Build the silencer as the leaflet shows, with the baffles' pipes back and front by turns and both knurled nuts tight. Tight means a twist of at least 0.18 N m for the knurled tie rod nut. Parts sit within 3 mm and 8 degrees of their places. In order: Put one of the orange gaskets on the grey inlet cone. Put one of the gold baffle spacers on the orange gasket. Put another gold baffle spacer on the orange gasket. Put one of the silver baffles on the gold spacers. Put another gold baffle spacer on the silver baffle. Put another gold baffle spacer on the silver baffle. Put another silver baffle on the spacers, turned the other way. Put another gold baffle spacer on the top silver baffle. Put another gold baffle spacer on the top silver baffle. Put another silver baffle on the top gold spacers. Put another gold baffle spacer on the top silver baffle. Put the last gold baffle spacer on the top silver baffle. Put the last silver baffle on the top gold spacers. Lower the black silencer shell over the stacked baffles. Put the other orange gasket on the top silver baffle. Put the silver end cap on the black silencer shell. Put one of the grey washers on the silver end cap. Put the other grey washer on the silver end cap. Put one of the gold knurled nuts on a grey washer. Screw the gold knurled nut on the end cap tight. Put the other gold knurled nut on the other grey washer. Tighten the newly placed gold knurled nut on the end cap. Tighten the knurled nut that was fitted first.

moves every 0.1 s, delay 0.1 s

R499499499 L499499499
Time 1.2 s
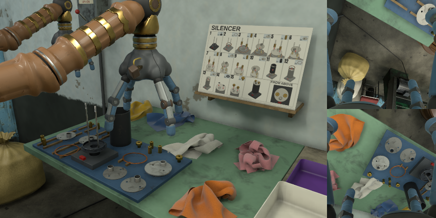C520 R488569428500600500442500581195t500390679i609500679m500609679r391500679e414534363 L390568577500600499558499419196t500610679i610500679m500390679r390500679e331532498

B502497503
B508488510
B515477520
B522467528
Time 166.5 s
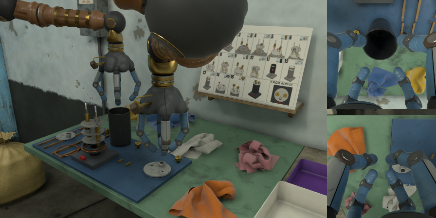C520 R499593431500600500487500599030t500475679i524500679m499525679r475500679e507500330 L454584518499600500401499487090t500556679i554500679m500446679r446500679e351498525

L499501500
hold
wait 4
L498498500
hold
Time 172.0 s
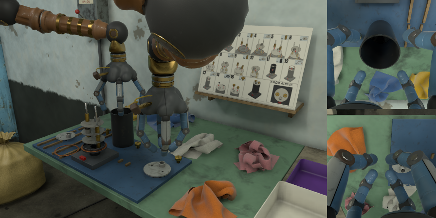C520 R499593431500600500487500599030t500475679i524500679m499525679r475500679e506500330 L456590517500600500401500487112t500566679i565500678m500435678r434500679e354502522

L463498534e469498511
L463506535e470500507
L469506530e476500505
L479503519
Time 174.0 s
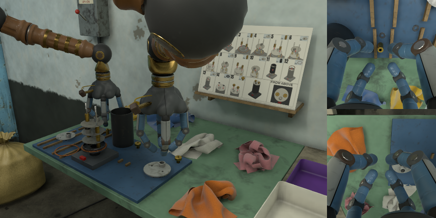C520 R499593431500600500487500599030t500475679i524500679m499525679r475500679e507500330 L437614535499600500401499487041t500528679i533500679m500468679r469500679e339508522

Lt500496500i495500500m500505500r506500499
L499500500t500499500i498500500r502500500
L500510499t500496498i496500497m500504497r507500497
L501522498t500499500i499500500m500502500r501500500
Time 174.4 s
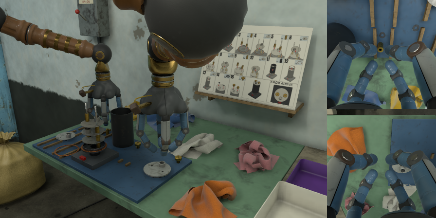C520 R499593431500600500487500599030t500475679i524500679m499525679r475500679e507500330 L437614535499600500401499487029t500523679i525500679m500475679r476500679e339508522

L500526498t500498499i497500499m500503499r503500499
L499522500t500496498i494500497m500507497r506500497
L499512500t500501501i499500501m500500501r499500501
L499503500
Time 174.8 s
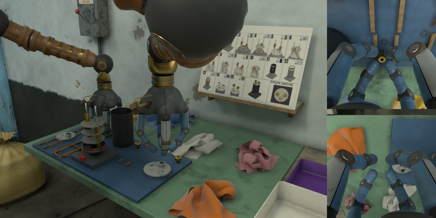C520 R499593431500600500487500599030t500475679i524500679m499525679r475500679e507500330 L438624534499600499401499487022t500520678i522500677m500479677r480500678e343512518

Lr496500502
hold
Lt500498500i498500500m500502500r502500500
Lt500494500i494500500m500505500r505500500
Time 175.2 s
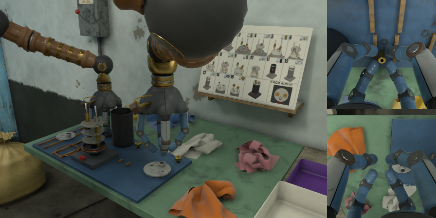C520 R498593431500600500487500599030t500475679i524500679m499525679r475500679e507500330 L438625535499600500401499487025t500522679i523500679m500478679r478500679e343513517

Lm500506500
Lt500494500i494500500m500506500r505500500
L498499500t500494500i494500500m500506500r505500500
Lt500494500i494500500m500506500r505500500
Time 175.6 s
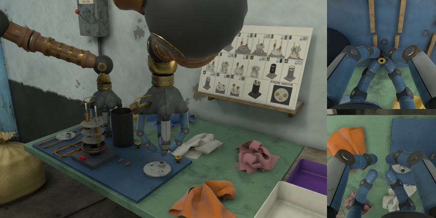C520 R499593431500600500487500599030t500475679i524500679m499525679r475500679e507500330 L438625534499600500401499487013t500516680i516500679m500483680r483500679e343513517

Lt500499499i493500499m500501499r501500499
L499491500t500495497i494500497m500507496r505500497
L499479500t500492495i490500493m500511493r510500494e497491508
L499466499m501512493r511500494e493486513
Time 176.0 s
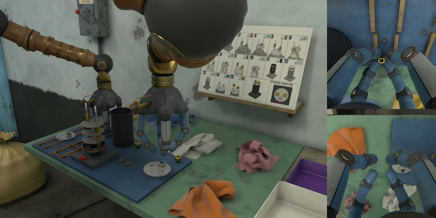C520 R499593431500600500487500599030t500475679i524500679m499525679r475500679e507500330 L438622534499600500401499487011t500515680i514500680m499484680r483500679e343512518

L498456497e491485514
L499453490m500511495e491486512
L499453484e493486511
L499457475e496489508
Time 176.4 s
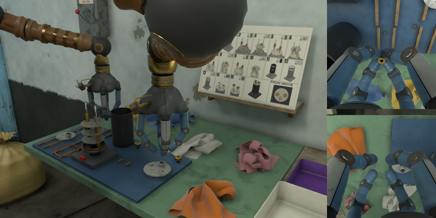C520 R498593432500600500487500599030t500475679i524500679m499525679r475500679e507500330 L438604532500600500401500487010t500514680i514500679m500485680r484500679e337506523

L500461469e499492506
L501467463e502495503
L501471460
L501474457
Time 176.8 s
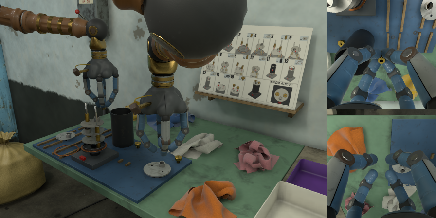C520 R499593431500600500487500599030t500475679i524500679m499525679r475500679e507500330 L439588518500600500401500487010t500514680i514500679m500485680r484500679e335503526

L501475456
L501475455
L501475455e515498498
L501475456e517498498
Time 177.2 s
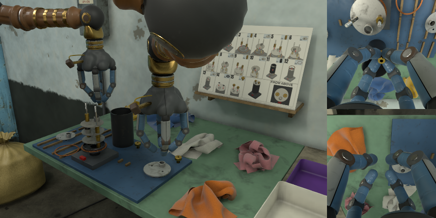C520 R499593431500600500487500599030t500475679i524500679m499525679r475500679e507500330 L440577498500600500401500487010t500514680i514500679m500485680r484500679e338504525

L500476457e518500496
L500487464e516503494
L501498474e512504494
L500503486
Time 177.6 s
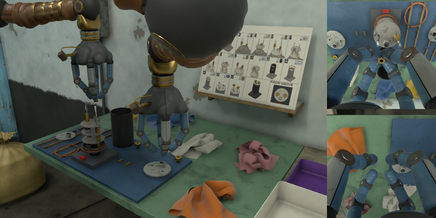C520 R499593431500600500487500599030t500475679i524500679m499525679r475500679e507500330 L441570482499600500401499487010t500514680i514500679m500485680r484500679e344504524

hold
hold
hold
L497501499
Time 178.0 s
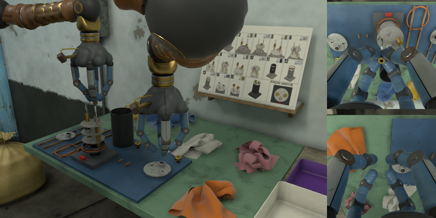C520 R499593432500600500487500599030t500475679i524500679m499525679r475500679e507500330 L441570480499600500401499487010t500514680i514500679m500485680r484500679e346505523

L497502499
L497504499
L498505500i492501495m500512493
L498505500
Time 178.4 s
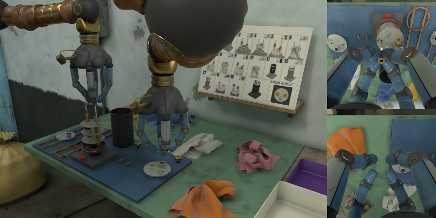C520 R499593431500600500487500599030t500475679i524500679m499525679r475500679e507500330 L440572479499600500401499487010t500514680i514500679m500485680r484500679e345505522

L498504500
hold
hold
hold
L500509500t500489494i487500493m500516491r514500493
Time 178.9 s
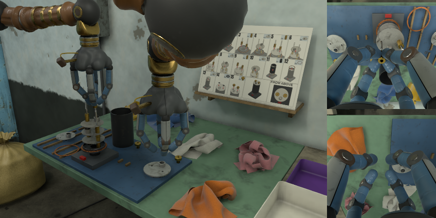C520 R499593431500600500487500599030t500475679i524500679m499525679r475500679e507500330 L440574480499600500401499487010t500514680i514500679m500485679r484500679e345506522

L501519500t499487492i485500491m500518489r516500491
L500525499r516500491
L500525499
L499523500i485499492e500505496
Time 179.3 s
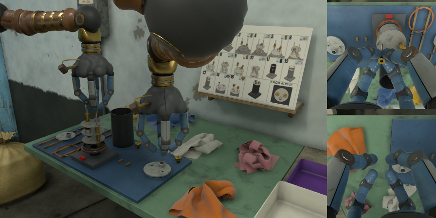C520 R498593431500600500487500599030t500475679i524500679m499525679r475500679e507500330 L441580480499600500401499487009t500514679i514500678m500486679r485500679e345509520

L499515500
L499507500
hold
hold
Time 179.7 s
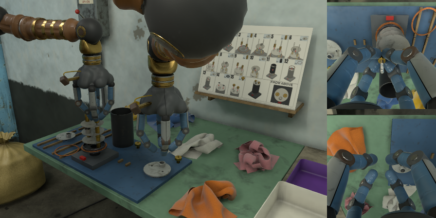C520 R499593432500600500487500599030t500475679i524500679m499525679r475500679e507500330 L441588480499600500401499487009t500514679i514500679m500486679r485501679e344510519

hold
Lt500493497i492500496m500509496r508500496
Lt500501500i499500500m500501500r501500500
Li501500500m500499500r499500500
Lt500501499i502500499m500498499r499500499
Lt500501499i502500499m500498499r498500499
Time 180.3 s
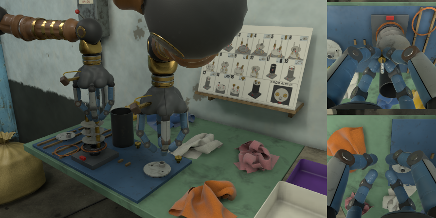C520 R499593431500600500487500599030t500475679i524500679m499525679r475500679e507500330 L441588480499600500401499487012t500516680i515501679m500485680r483501680e344510519

Lt500502499i503500499m500497499r497500499
Lt500507499i507499500m500494500r493499500
Lr495499500
Lt500504500
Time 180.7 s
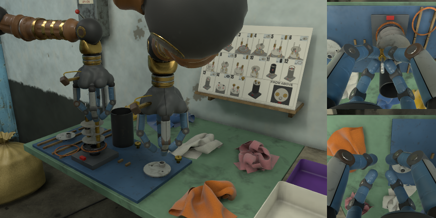C520 R499593431500600500487500599030t500475679i524500679m499525679r475500679e507500330 L441588480499600500401499487021t500521679i520500678m500480678r479500678e344510519

hold
L499491500t500499500
L499476500
L498462501500503500500
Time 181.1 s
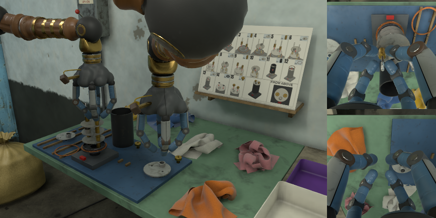C520 R499593431500600500487500599030t500475679i524500679m499525679r475500679e507500330 L441585480499600500401499487026t500523679i523500679m500478679r477500678e344510519

L496453503500507500500e504479515
L488461512500512500500e495476519
L476480525500518500500e477478520
L466500534500520501500e464484518
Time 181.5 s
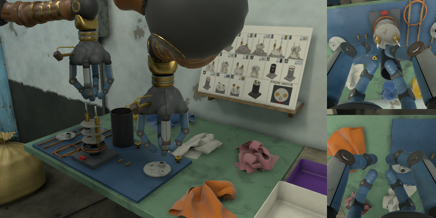C520 R499593431500600500487500599030t500475679i524500679m499525679r475500679e507500330 L438569483500600500400500501025t500523679i523500679m500478679r477500678e344502525

L463513537500518501500e459489513
L464520536499517500500e461491509
L465522535500516500500e461490508
L465522535500516500500e463489506
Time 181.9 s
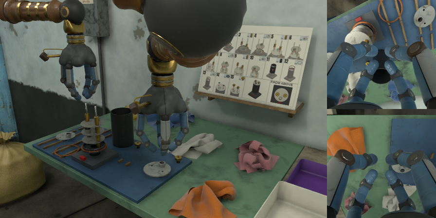C520 R498593432500600500487500599030t500475679i524500679m499525679r475500679e507500330 L425574497500600500403500526025t500523679i523500679m500478679r477500678e326497531

L465521536500516500500e465488505
L464521536500516500500
L464521535500516500500
L467519532500514500500
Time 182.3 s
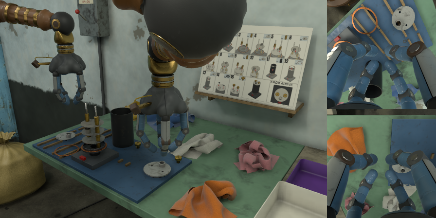C520 R499593431500600500487500599030t500475679i524500679m499525679r475500679e506500330 L409584513500600500413500549025t500523679i523500679m500478679r477500678e309492533

L473515527501512500500
L482509519501508500500
hold
L498500501
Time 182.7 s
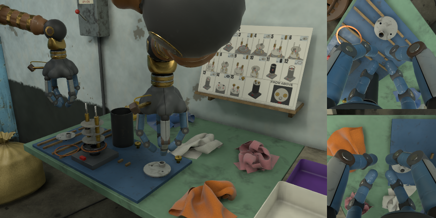C520 R498593432501600500487500599030t500475679i524500679m499525679r475500679e507500330 L397591525500600500423500564025t500523679i523500679m500478679r477500678e298488533

hold
hold
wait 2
L500500499
hold
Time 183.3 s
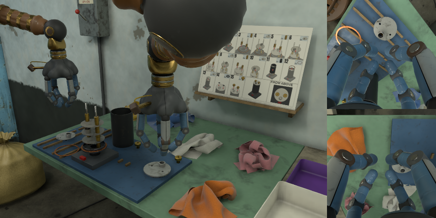C520 R498593432500600500487500599030t500475679i524500679m499525679r475500679e507500330 L398591525500600501423500564025t500523679i523500679m500478679r477500678e298488533

hold
L499499499
hold
L499501499t500502500i502500500m500497500r498500500
L499512499
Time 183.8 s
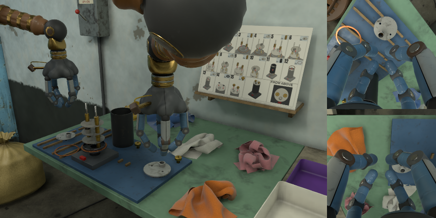C520 R498593432500600500487500599030t500475679i524500679m499525679r475500679e507500330 L398591525500600501423499564026t500523679i523500679m500478679r477500678e299488533

L499525499
L500536499e511515494
L500540498
L500536498
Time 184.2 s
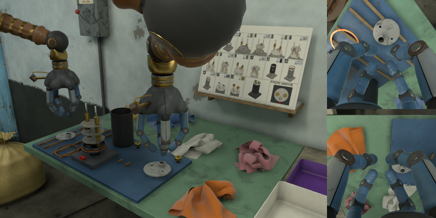C520 R498593432500600500487500599030t500475679i524500679m499525679r475500679e507500330 L398601525500600500423499564030t500525679i525500679m500475679r475500678e301493531

L499527499
L499513500
L499503500
L499499499500500500500
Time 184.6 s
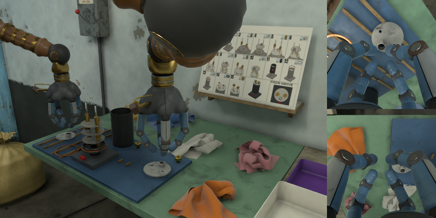C520 R498593432500600500487500599030t500475679i524500679m499525679r475500679e506500330 L398613525500600500423499564030t500525679i525500679m500475679r475500678e303499528

hold
hold
L499509500
L498518500500501500500
L497521498
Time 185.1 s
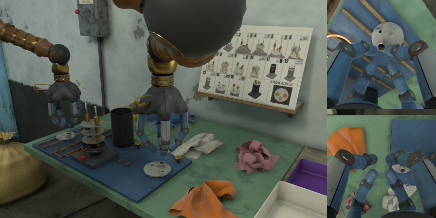C520 R498593432500600500487500599030t500475679i524500679m499525679r475500679e506500330 L398613525500600500423499564030t500525679i525500679m500475679r475500678e304499528

L497519499
L499516499
L499512499
L499507499
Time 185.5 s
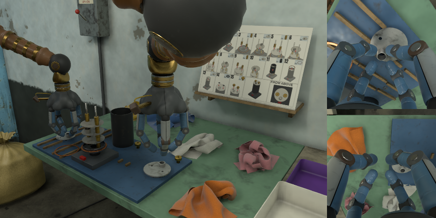C520 R498593432500600500487500599030t500475679i524500679m499525679r475500679e506500330 L398623524499600500424499564030t500525679i525500679m500475679r475500678e306504526

hold
hold
hold
Lt500495500i496500500m500504500r504500500
hold
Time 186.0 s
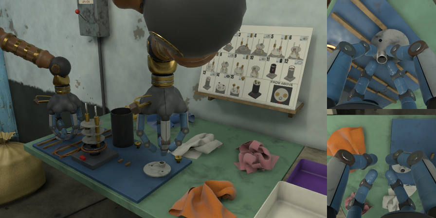C520 R498593432500600500487500599030t500475679i524500679m499525679r475500679e506500330 L398625524499600500424499564030t500525679i525500679m500475679r475500678e306505525

Lt500495500i495500500m500504500r504500500
Lt500495500i495500500m500505500r504500500
Lt500495500i495500500m500505500r504500500
Lt500499500i495500500m500505500r505500500
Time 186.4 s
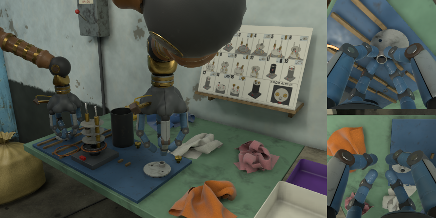C520 R498593432500600500487500599030t500475679i524500679m499525679r475500679e506500330 L398625524499600500423499564020t500519679i520500679m500479679r479500679e306505525

Lt500499499i499500499m500501499r501500499
Lt500491495i489500494m500512493r511500494
Lt500483491i479500487m500522487r521500487
Lt500479487i472500481m500529481r528500481
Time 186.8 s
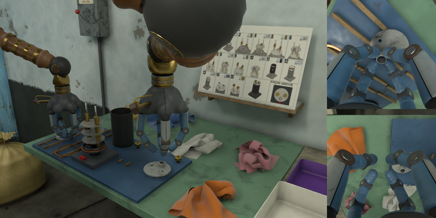C520 R498593432500600500487500599030t500475679i524500679m499525679r475500679e506500330 L398625524499600500423499564016t500517679i517500679m500481679r481500678e306505525

Lt500480488i473500482r527500482
L499493499
L498483499i474500483
L499472499500504500500e497483511
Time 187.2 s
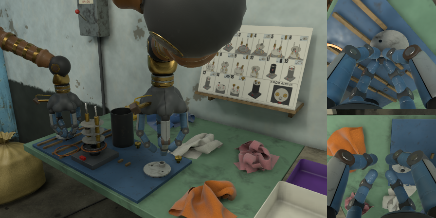C520 R498593432500600500487500599030t500475679i524500679m499525679r475500679e506500330 L398624524499600500424499564015t500516678i516500678m500482678r482500678e306504525

L500464498500512500500
L504458494500518500500
L509454488500523500500
L513455481500525500500
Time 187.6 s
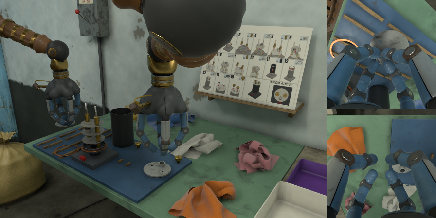C520 R498593432500600500487500599030t500475679i524500679m499525679r475500679e506500330 L398610523500600501434499575015t500516678i516500678m500482678r482500678e304495531

L517458474500525501500
L521462471500524501500e530475514
L524466468499523500500e535476512
L524468467499523500500e536479509
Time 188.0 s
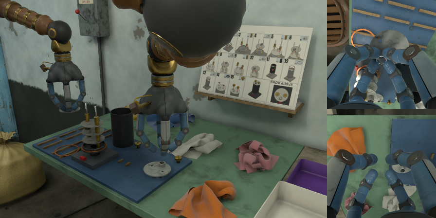C520 R498593432500600500487500599030t500475679i524500679m499525679r475500679e507500330 L407589512500600501471499596015t500516678i516500678m500482678r482500678e312482538

L524468467500523500500e537482506
L525468467500523500500
L525468467499523501500
L525468467499523500500
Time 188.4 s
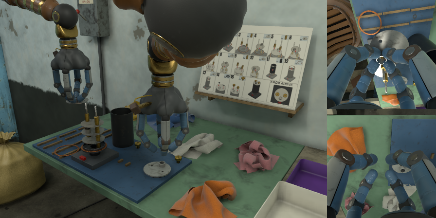C520 R499593432500600500487500599030t500475679i524500679m499525679r475500679e507500330 L419576497500600501506499600014t500516678i516500678m500482678r482500678e328474541

L524469466500523500500m498528482
L521479468500526500500
L519497470500531500500
L513512479500527500500e530499492
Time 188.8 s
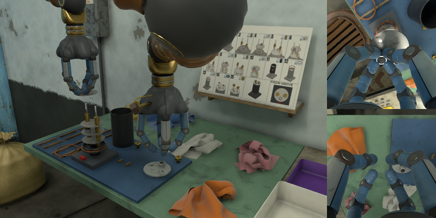C520 R499593431500600500487500599030t500475679i524500679m499525679r475500679e507500330 L429565484500600501543499590014t500516678i516500678m500482678r482500678e345466540

L505519490499515500500e515506494
L499516498499506499500e503507497
L497508500
hold
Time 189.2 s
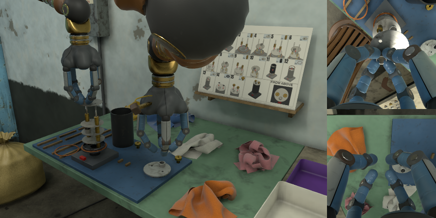C520 R499593432500600500487500599030t500475679i524500679m499525679r475500679e507500330 L432572479500600501562500579014t500516678i516500678m500482678r482500678e353468538

hold
hold
L498500502500497500500
L497502504500496500500i475499484m498528482
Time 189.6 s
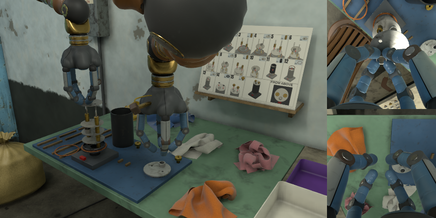C520 R499593431500600500487500599030t500475679i524500679m499525679r475500679e506500330 L432572479501600500561499579014t500516678i516500678m500482678r482500678e353468538

L497502503
L497502501
L497503500
L498504499
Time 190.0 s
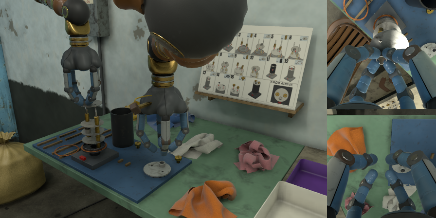C520 R499593432500600500487500599030t500475679i524500679m499525679r475500679e506500330 L432574481500600500559500581014t500516678i516500678m500482678r482500678e352469538

L499505500
L499505500
hold
Lr527499483
